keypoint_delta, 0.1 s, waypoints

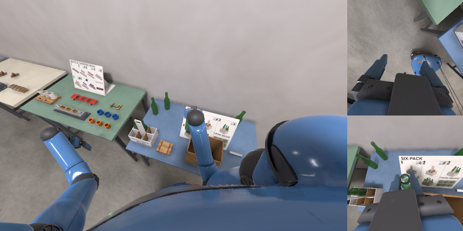R 116 577 453, 9 70 70, 99 -1 -12, 27. L -599 735 262, 0 100 0, 96 0 28, 94. Base. Head -16 54. Camera 988, 0 80 59, 100 0 0

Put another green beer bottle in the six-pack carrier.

R476502502515502496461502505 L500500500500500500500500500 B500499500
